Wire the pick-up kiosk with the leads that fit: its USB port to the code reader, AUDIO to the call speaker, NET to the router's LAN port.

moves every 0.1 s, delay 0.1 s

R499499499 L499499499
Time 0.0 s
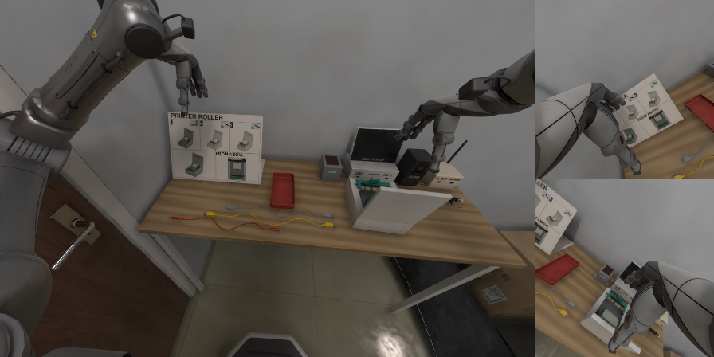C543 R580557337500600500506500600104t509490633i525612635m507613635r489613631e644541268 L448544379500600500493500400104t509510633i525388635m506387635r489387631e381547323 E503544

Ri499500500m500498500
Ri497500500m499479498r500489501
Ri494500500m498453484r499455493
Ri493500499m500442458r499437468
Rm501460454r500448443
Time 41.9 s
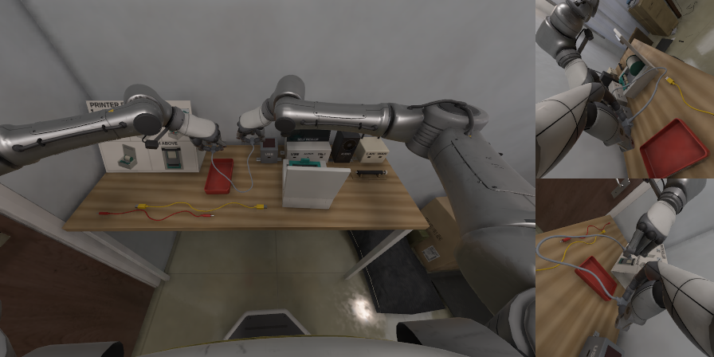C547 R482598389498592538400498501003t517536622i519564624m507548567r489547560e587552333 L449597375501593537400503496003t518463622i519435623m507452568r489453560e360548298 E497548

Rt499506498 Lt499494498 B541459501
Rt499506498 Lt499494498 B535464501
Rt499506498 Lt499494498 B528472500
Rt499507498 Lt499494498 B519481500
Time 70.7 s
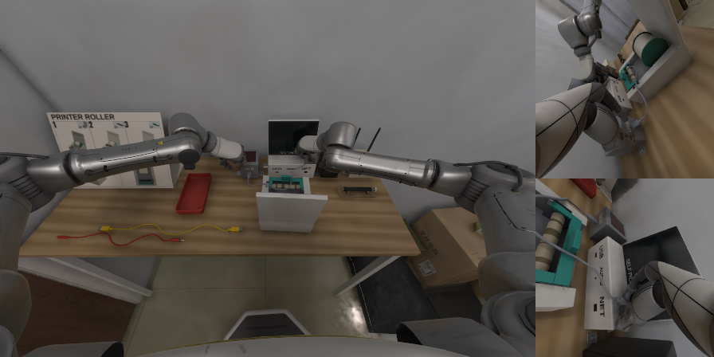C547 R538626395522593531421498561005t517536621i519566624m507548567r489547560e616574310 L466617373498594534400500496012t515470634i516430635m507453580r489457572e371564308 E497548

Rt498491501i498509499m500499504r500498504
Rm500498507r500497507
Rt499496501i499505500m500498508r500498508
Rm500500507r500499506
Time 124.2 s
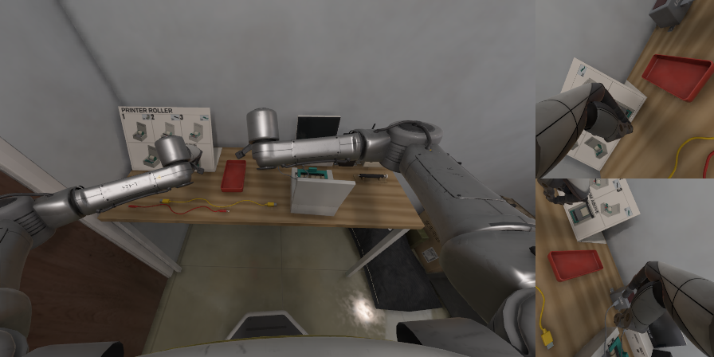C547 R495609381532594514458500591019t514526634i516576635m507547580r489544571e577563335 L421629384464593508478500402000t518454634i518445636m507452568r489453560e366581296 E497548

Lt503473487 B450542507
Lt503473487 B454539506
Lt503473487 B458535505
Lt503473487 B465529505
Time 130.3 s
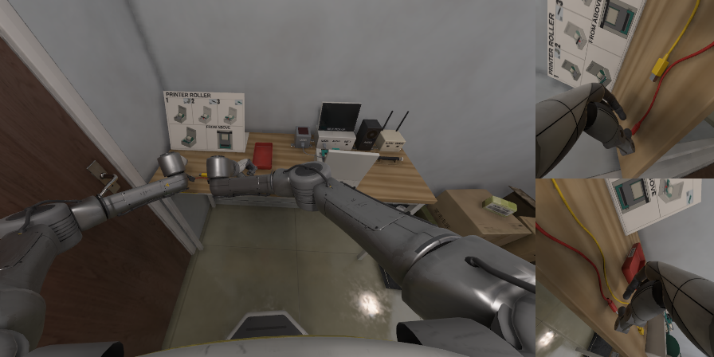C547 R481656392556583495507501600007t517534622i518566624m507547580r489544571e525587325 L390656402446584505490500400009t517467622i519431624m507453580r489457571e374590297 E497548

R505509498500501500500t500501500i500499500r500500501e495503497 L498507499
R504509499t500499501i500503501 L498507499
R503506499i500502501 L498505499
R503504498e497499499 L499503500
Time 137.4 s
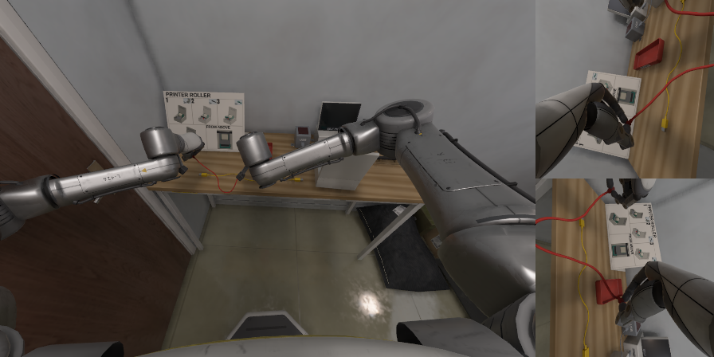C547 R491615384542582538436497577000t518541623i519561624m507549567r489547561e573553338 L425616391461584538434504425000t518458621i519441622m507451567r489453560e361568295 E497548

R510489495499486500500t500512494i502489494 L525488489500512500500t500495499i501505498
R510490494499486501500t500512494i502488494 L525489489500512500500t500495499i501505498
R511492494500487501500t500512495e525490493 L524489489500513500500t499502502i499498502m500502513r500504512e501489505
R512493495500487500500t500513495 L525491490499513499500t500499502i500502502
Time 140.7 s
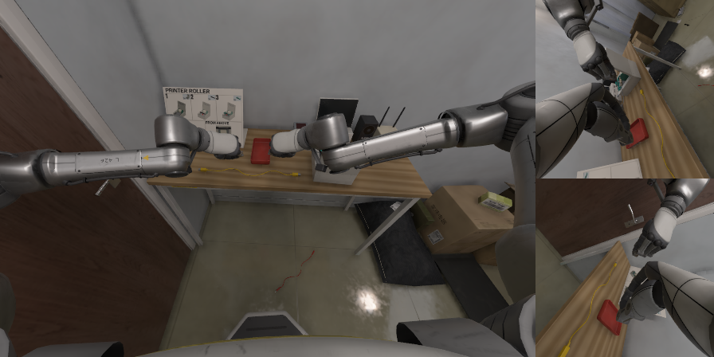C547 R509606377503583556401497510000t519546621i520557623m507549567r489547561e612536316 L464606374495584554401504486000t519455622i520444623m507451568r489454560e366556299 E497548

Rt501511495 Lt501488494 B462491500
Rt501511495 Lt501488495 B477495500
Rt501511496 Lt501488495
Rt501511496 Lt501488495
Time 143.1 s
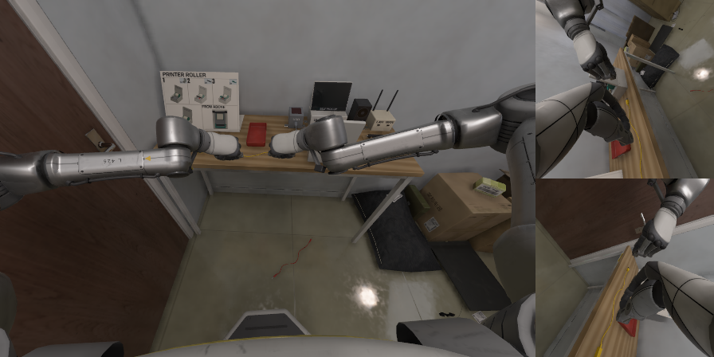C547 R509607379503583556401497510000t519546621i520557623m507549567r489547561e610539320 L464608375495584554401503486000t519454622i520444623m507451568r489454560e365558304 E497548

R501521498t501511495e499522501 L500520498t501488495e501522501
R500519499t501511495e499521501 L500519499t501488495e502520502
R500520499t501511495e498522501 L501520499t501488495e502521502
R500520499t501511495e499521501 L501520499t501488495e501521502
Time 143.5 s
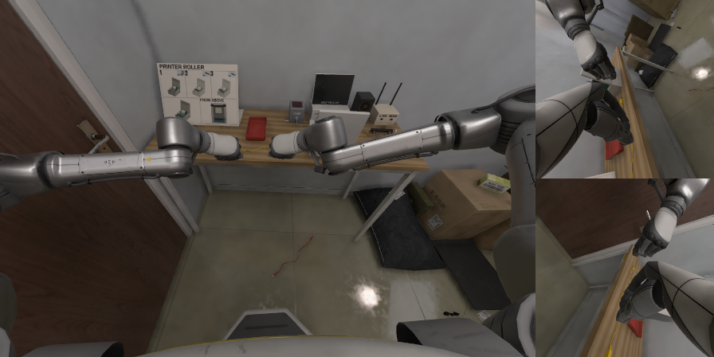C547 R509608379503583556401497510000t519546621i520557623m507549567r489547561e610539321 L463608375495584554401503486000t519455622i520444623m507451568r489454560e365558304 E497548

R500520499t501511495e499522501 L500520499t501488495e501522501
R500519499t501511495e499521501 L500520499t501488495e501521501
R500519499t501511495e499520501 L500519499t501488495e501521501
R500521499t501511495e499522501 L500520499t501488495e501522501
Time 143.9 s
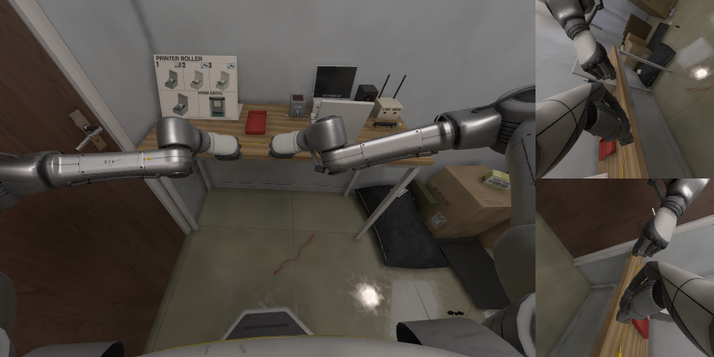C547 R509607379503583556401497510000t519546621i520557623m507549567r489547561e610539321 L464608375495584554401503486000t519455622i520444623m507451568r489454560e365558304 E497548

R500520499t501511495e499522501 L500520499t501488495e501521501
R500519499t501511495e499520501 L500520499t501488495e501520501
R501518499t501511495e499519501 L500518499t501488495e501519501
R501517499t501511495e499518501 L500516499t501488495e501518501
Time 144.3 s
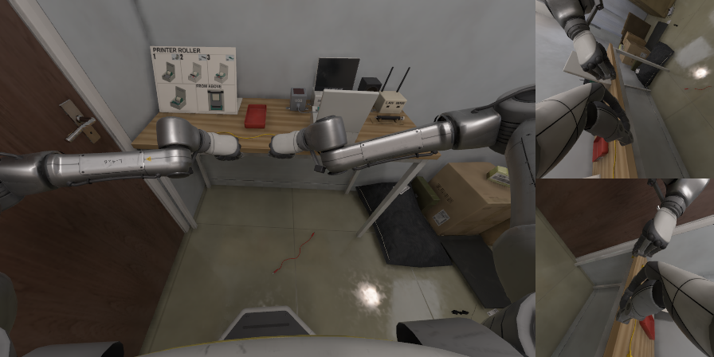C547 R509608379503583556401497510000t519546621i520557623m507549567r489547561e610539321 L463608375495584554401503486000t519455622i520444623m507451568r489454560e365558304 E497548

R500516499t501511495e499518501 L501516499t501488495e501518502
R500519499t501511495e498520501 L501519499t501488495e501520502
R500522499t501511495e499523501 L500522499t501488495e501523501
R500520499t501511495e499521501 L500520499t501488495e501521501
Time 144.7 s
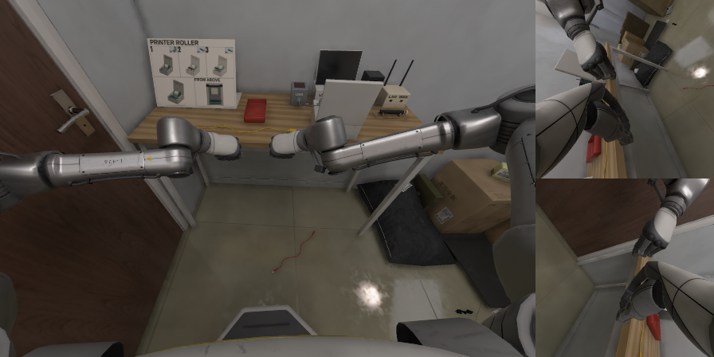C547 R509608379503583556401497510000t519546621i520557623m507549567r489547561e610539321 L464607375495584554401503486000t519455622i520444623m507451568r489454560e365558304 E497548

R500519499t501511495e499521501 L500519499t501488495e501520501
R500518499t501511495e499520501 L500518498t501488495e501520501
R500519499t501511495e499520501 L500519499t501488495e501520501
R500518499t501511495e499519501 L500519499t501488495e501519501
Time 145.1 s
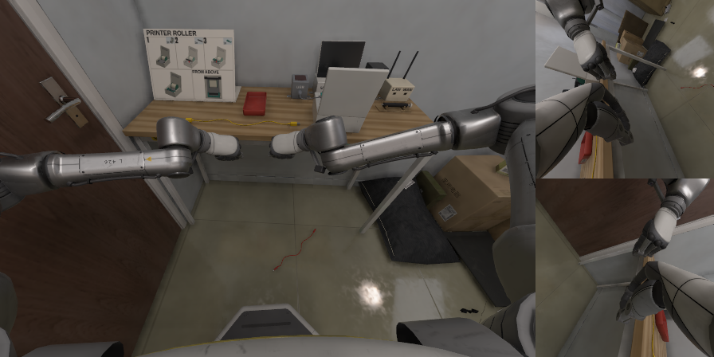C547 R509608379503583556401497510000t519546621i520557623m507549567r489547561e610539321 L463608375495584554401503486000t519455622i520444623m507451568r489454560e365558304 E497548

R500517499t501511495e499519501 L500517499t501488495e501518501
R500516499t501511495e499518501 L500516499t501488495e501518501
R500517498t501511495e499518501 L500516499t501488495e501518502
R500515499t501511495e499517500 L501515499t501488495e501517502
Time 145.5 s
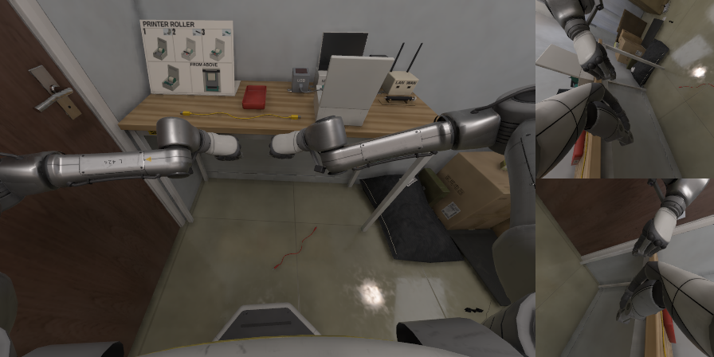C547 R509608379503583556401497510000t519546621i520557623m507549567r489547561e610538321 L463608375495584554401503486000t519455622i520444623m507451568r489454560e365558304 E497548

R501512499t501511495e499513500 L501512499t501488495e501515502
R500507499t501511495 L500507499t501488495
Rt501511495 Lt501488495
R500500499t501511495 Lt501488495
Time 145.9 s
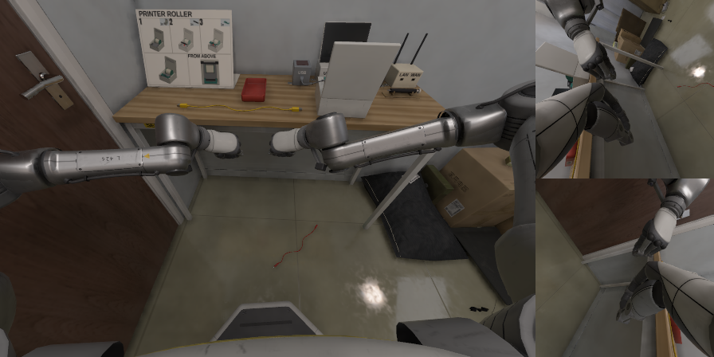C547 R509606379503583556401497510000t519546621i520557623m507549567r489547561e610536320 L463606375495584554401503486000t519455622i520444623m507451568r489454560e365556304 E497548

Rt501511495 Lt501488495
Rt501511495 Lt501488495
Rt501511495 Lt501488495
R500500499t501511495 Lt501488495
R500501499t501511495e499504501 L500502499t501488495e501503501
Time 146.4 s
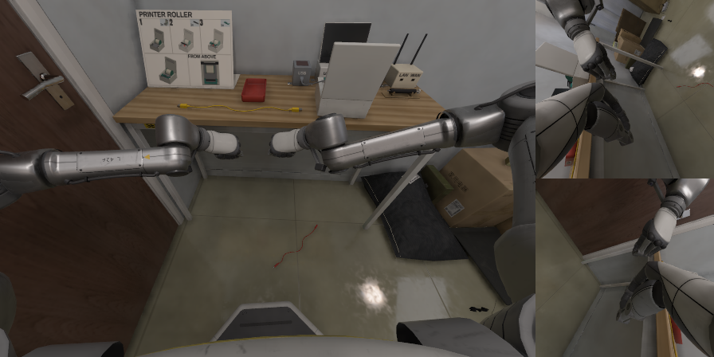C547 R509606379503583556401497510000t519546621i520557623m507549567r489547561e610537321 L463606375495584554401503486000t519455622i520444623m507451568r489454560e365556304 E497548

R500505499t501511495e499507501 L500505499t501488495e501507501
R500509499t501511495e499511501 L501509499t501488495e501511502
R500513499t501511495e499515501 L501513499t501488495e501515502
R500517499t501511495e499519501 L500517499t501488495e501519501
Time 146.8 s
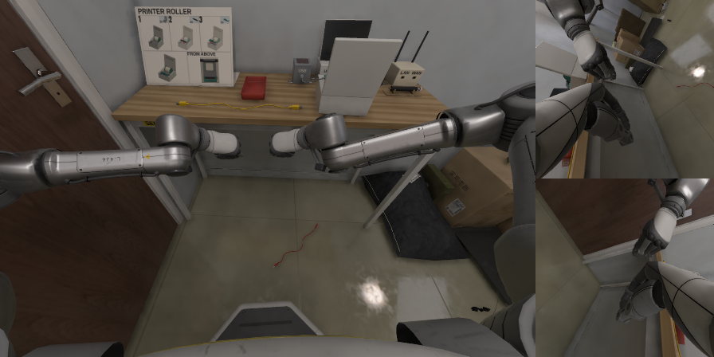C547 R509606379503583556401497510000t519546621i520557623m507549567r489547561e610536321 L464606375495584554401503486000t519455622i520444623m507451568r489454560e365556304 E497548

R500521499t501511495e499522501 L500521499t501488495e501522501
R500525499t501511495e499526501 L500525499t501488495e501525501
R500527499t501511495e499528501 L500527500t501488495e501527501
R500525500t501511495e499526501 L500525500t501488495e501526501
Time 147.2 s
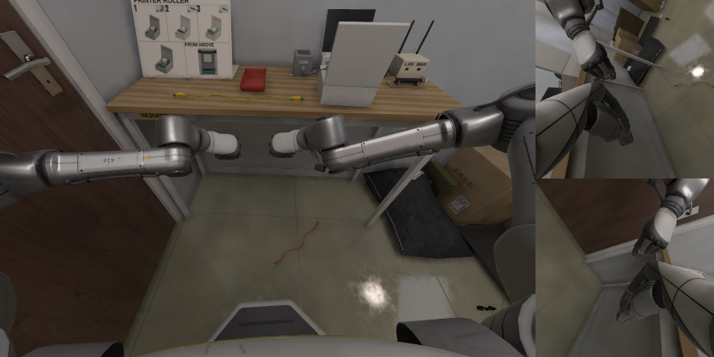C547 R509607379503583556401497510000t519546621i520557623m507549567r489547561e610538321 L463607375495584554401503486000t519455622i520444623m507451568r489454560e365557304 E497548

R500523500t501511495e499525501 L500523499t501488495e501524501
R501522499t501511495e499523501 L500522499t501488495e501523501
R501520499t501511495e499521501 L500520499t501488495e501521501
R500518499t501511495e499520501 L500518499t501488495e501520501
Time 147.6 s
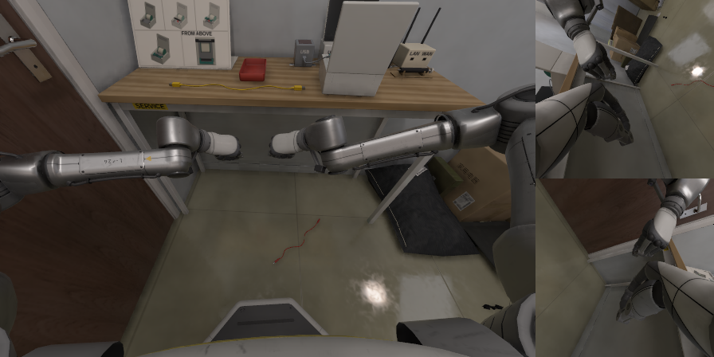C547 R509608379503583556401497510000t519546621i520557623m507549567r489547561e610538321 L463608375495584554401503486000t519455622i520444623m507451568r489454560e365557304 E497548

R500519499t501511495e499522501 L500519499t501488495e501521501
R500520499t501511495e499522501 L500520499t501488495e501521501
R500519499t501511495e499520501 L501519499t501488495e501520501
R500517499t501511495e499518501 L500517499t501488495e501518501
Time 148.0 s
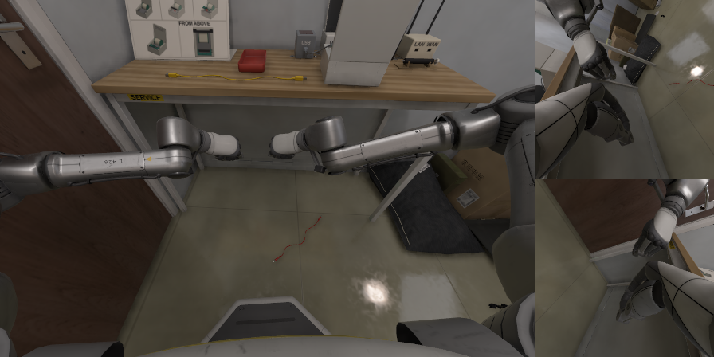C547 R509608379503583556401497510000t519546621i520557623m507549567r489547561e610538321 L464608375495584554401503486000t519455622i520444623m507451568r489454560e365558304 E497548

R500515499t501511495e499517501 L500515499t501488495e501517501
R500515500t501511495e499516501 L500515500t501488495e501516501
R500515500t501511495e499516501 L500515500t501488495e501516501
R500515499t501511495e499516501 L500515499t501488495e501516501
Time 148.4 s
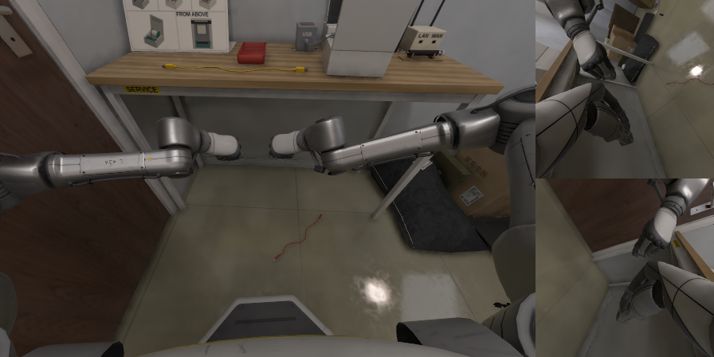C547 R509608379503583556401497510000t519546621i520557623m507549567r489547561e610538321 L463608376495584554401503486000t519455622i520444623m507451568r489454560e365558304 E497548

R500514499t501511495e499516500 L500514499t501488495e501516501
R501517499t501511495e499519500 L500517499t501488494e501519501
R501521499t501511495e499522501 L500520499t501488495e501522501
R500520500t501511495e499521501 L501520499t501488495e501521501
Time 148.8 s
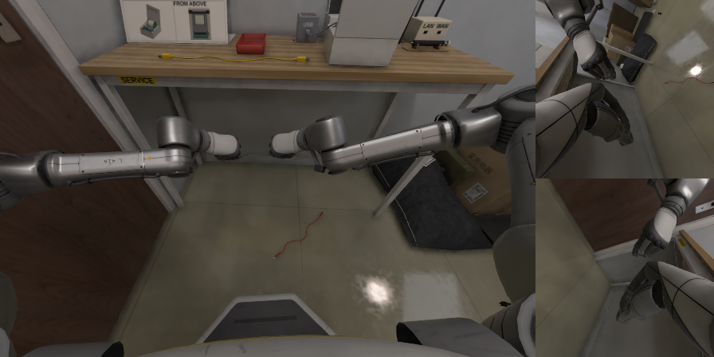C547 R509608379503583556401497510000t519546621i520557623m507549567r489547561e610538321 L463608375495584554401503486000t519454622i520444623m507451568r489454560e365557304 E497548

R500519500t501511495e499521501 L500519500t501488495e501520501
R500517499t501511495e499519501 L500517500t501488495e501519501
R500516499t501511495e499518501 L500516499t501488495e501518501
R500516499t501511495e499518501 L500517499t501488495e501518501
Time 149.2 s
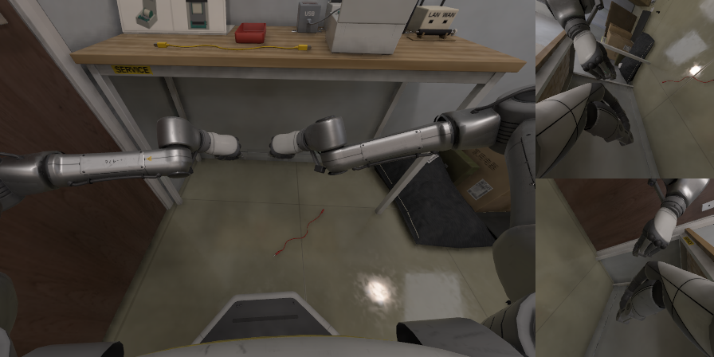C547 R509608379503583556401497510000t519546621i520557623m507549567r489547561e610538321 L463608376495584554401503486000t519455622i520444623m507451568r489454560e365558304 E497548

R500516499t501511495e499518501 L500517499t501488495e501518501
R500516499t501511495e499518501 L500516499t501488495e501517501
R500515499t501511495e499517501 L500515499t501488495e501516501
R500515500t501511495e499516501 L500514500t501488495e501516501
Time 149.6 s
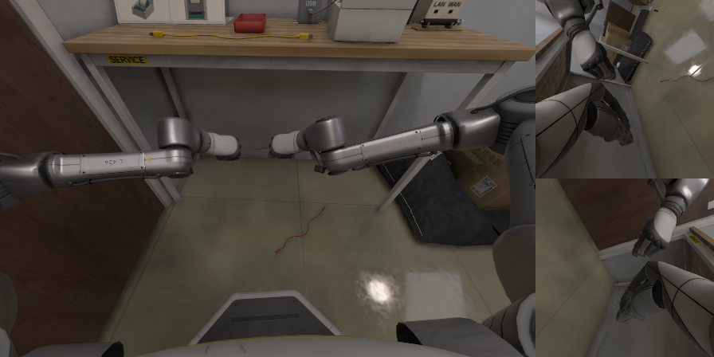C547 R509608379503583556401497510000t519546621i520557623m507549567r489547561e610539321 L463608376495584554401503486000t519455622i520444623m507451568r489454560e365558304 E497548

R500515500t501511495e499516501 L500514500t501488495e501516501
R500515499t501511495e499516500 L500515499t501488495e501516501
R500512499t501511495e499515500 L500513499t501488495e500515501
R500508500t501511495e499511500 L501509499t501488495e500512501
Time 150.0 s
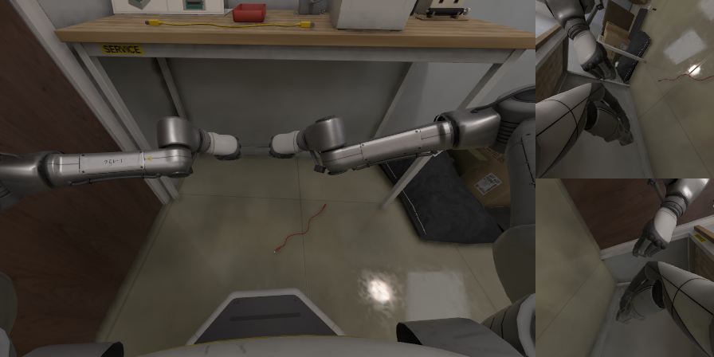C547 R509607379503583556401497510000t519546621i520557623m507549567r489547561e610537321 L463607376495584554401503486000t519455622i520444623m507451568r489454560e365557304 E497548

R500503500t501511495 Lt501488495
Rt501511495 L500500499t501488495
Rt501511495 Lt501488495
R500501499t501511495 Lt501488495
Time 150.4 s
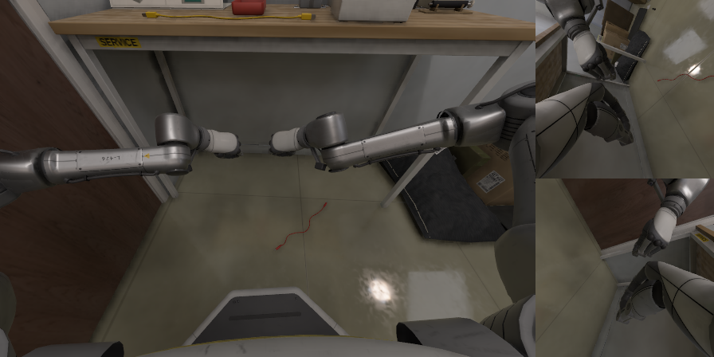C547 R509606379503583556401497510000t519546621i520557623m507549567r489547561e610536321 L463606376495584554401503486000t519455622i520444623m507451568r489454560e365556304 E497548

Rt501511495 Lt501488495
Rt501511495 Lt501488495
R501506498499502501500t501508496i502491495m500500502r500499501 Lt501488495
R503516495497504501500t499499499i500500498r500498505 Lt501488495
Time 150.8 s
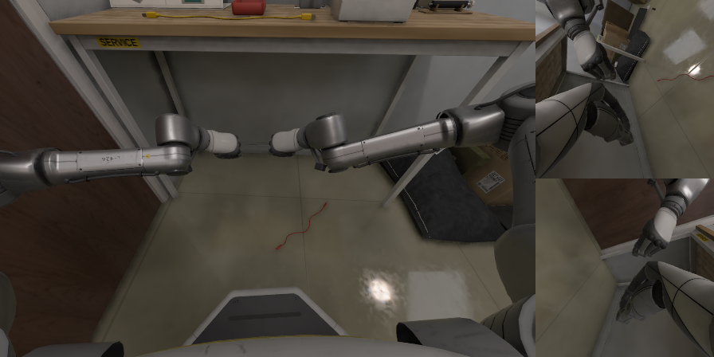C547 R509607379503583556401496511000t519546621i520557623m507549568r489547561e610538321 L463606376495584554401504486000t519455622i520444623m507451568r489454560e365556304 E497548

R505528493495507502500t498490500i498509500m500497509r500499506 Lt501488495
R507538491494510504500t498488501i498512501m500498509r500498508 Lt501488495
R508545489493512504500t498490501m500500505r500499506 Lt501488495
R507546486492513504500m500500502r500499504 Lt501488495
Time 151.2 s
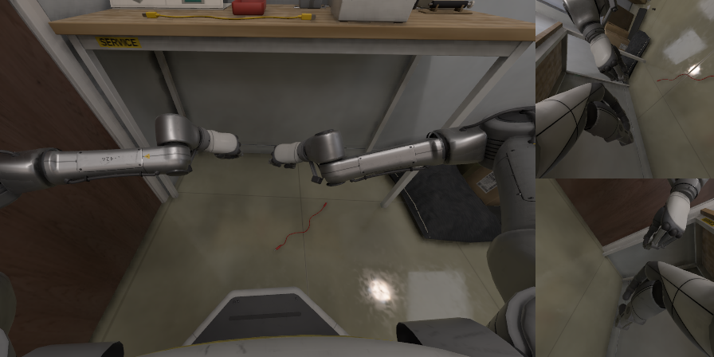C547 R512622375506588547403494525006t517535622i518568623m507547577r489544570e612552320 L463606375495584554401503486000t519455622i520444623m507451568r489454560e365556304 E497548

R506545485492512504500m500500502e501541493 Lt501488495
R505545486493512504500m499500504 Lt501488495
R504545487493512504500 Lt501488495
R505545488493512504500 Lt501488495
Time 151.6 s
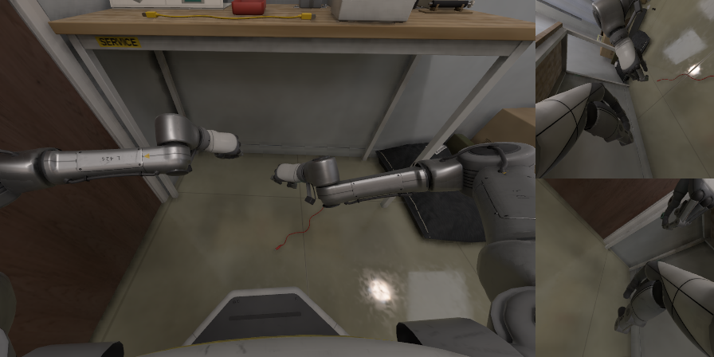C547 R514642369508593535410492543009t517533622i518569624m506547580r489544571e612570316 L463606376495584554401503486000t519455622i520444623m507451568r489454560e365556304 E497548

R505545488493512504500e497538488 Lt501488495
R504544486493512504500 Lt501488495
R502544485493511503500 Lt501488495
R501545485494510503500 Lt501488495
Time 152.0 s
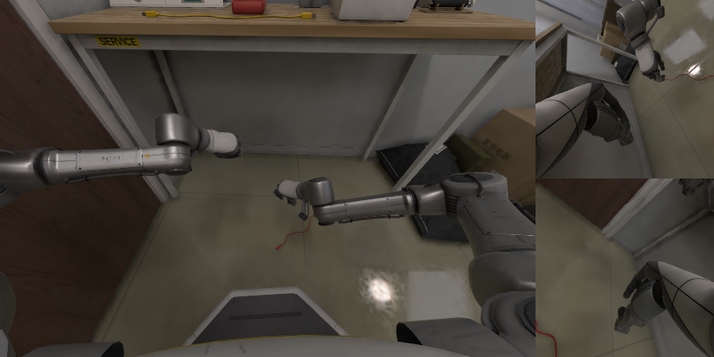C547 R515661362508597523419493558009t517533622i518569624m506547580r489544571e611585310 L463605376495584554401503486000t519455622i520444623m507451568r489454560e365555304 E497548

R500545486495509503500 Lt501488495
R500546487495508503500 Lt501488495
R499545486495508503500e489533482 Lt501488495
R499544485495508503500 Lt501488495
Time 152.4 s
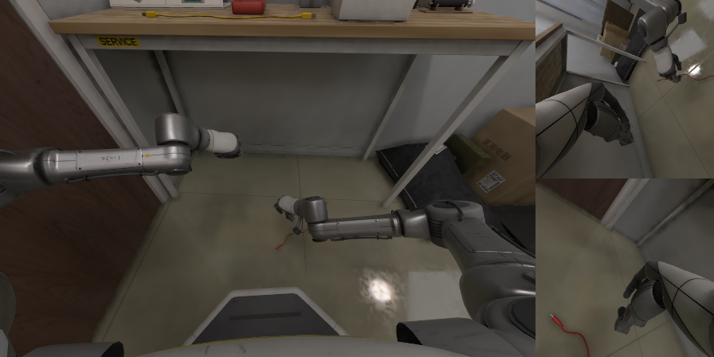C547 R515681356506599514428495569009t517533622i518569624m506547580r489544571e607601302 L463606376495584554401503486000t519455622i520444623m507451568r489454560e365556304 E497548

R499543484495508503500 Lt501488495
R499544483495509503500 Lt501488495
R498545483495509502500e484531476 Lt501488495
R499546483495508502500 Lt501488495
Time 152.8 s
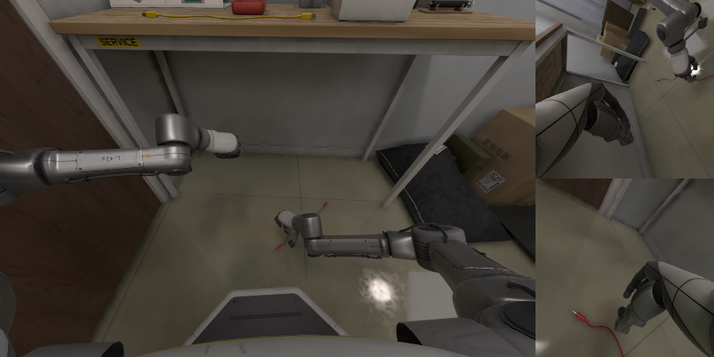C547 R514701349503600505437498578009t517533622i518569624m506547580r489544571e601615293 L463606376495584554401503486000t519455622i520444623m507451568r489454560e365556305 E497548

R499538487496507502500 Lt501488495
R500528490498505502500 Lt501488495
R500516494499503501500 Lt501488495
Lt501488495
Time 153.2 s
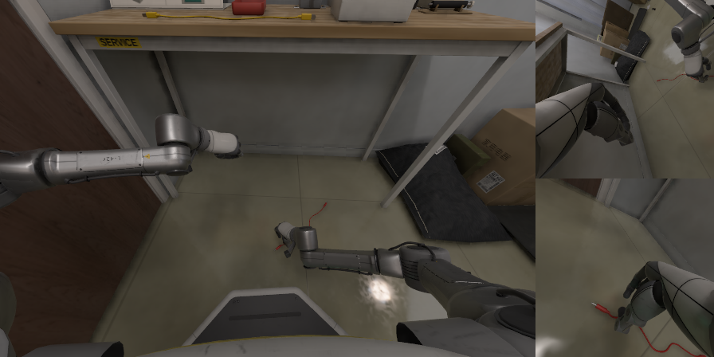C547 R514714344501600500443501582009t517533622i518569624m506547580r489544571e596623286 L463606376495584554401503486000t519455622i520444623m507451568r489454560e365556305 E497548

Lt501488495
Lt501488495
Lt501488495
Lt501488495
Lt501488495
Lt501488495
Lt501488495
Lt501488495
Lt501488495
Lt501488495
R500501500 Lt501488495
R498507500500500501500e495502501 Lt501488495
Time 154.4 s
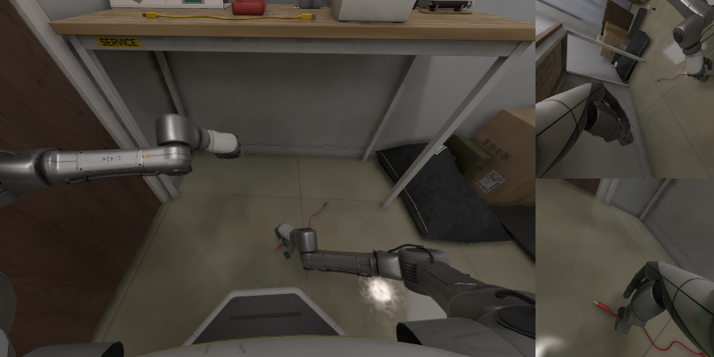C547 R514714344501600500443501582009t517533622i518569624m506547580r489544571e596623285 L463606376495584554401503486000t519455622i520444623m507451568r489454560e365556305 E497548

R496515498500499501500 Lt501488495
R494523497500498500500 Lt501488495
R492526497500498500500 Lt501488495
R493522497500498501500 Lt501488495
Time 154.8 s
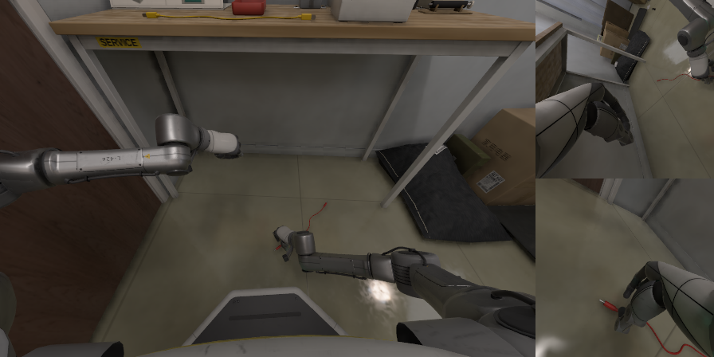C547 R512723343501600499442501581009t517533622i518569624m506547580r489544571e589627284 L463606376495584554401503486000t519455622i520444623m507451568r489454560e365556305 E497548

R496514498 Lt501488495
R498506499 Lt501488495
Lt501488495
Lt501488495
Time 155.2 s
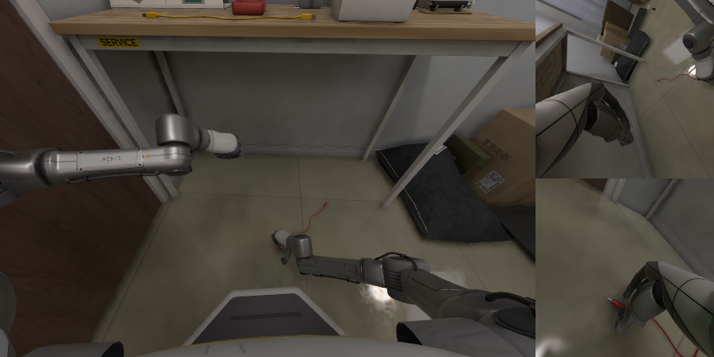C547 R510727343500600500441500581009t517533622i518569624m506547580r489544571e586629282 L463606376495584554401504486000t519455622i520444623m507451568r489454560e365556305 E497548

Lt501488495
R501500500 Lt501488495
R502503501500499501500 Lt501488495
R503507501499499501500 Lt501488495
R502508501499499501500 Lt501488495
R502506501 Lt501488495
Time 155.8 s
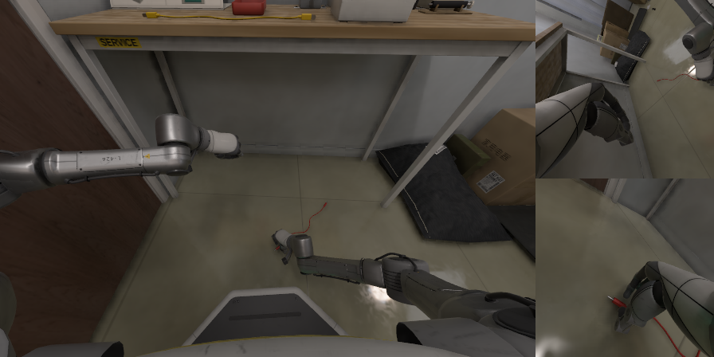C547 R511729343499600499440500580009t517533622i518569624m506547580r489544571e586630282 L463606376495584554401503486000t519455622i520444623m507451568r489454560e365556305 E497548

R501504501500500501500 Lt501488495
R500502500 Lt501488495
Lt501488495
Lt501488495
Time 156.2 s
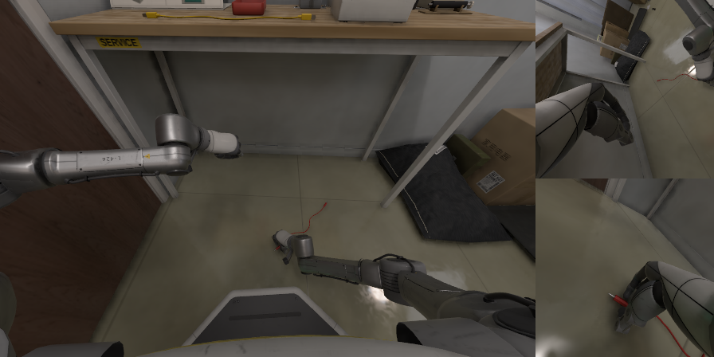C547 R511731344498600498440500580009t517533622i518569623m506547580r489544571e584631281 L463606376495584554401504486000t519455622i520444623m507451568r489454560e365556305 E497548

Lt501488495
Lt501488495
R500501500i499500501 Lt501488495
R500502499 Lt501488495
Lt501488495
R500502499i499501501 Lt501488495
Lt501488495
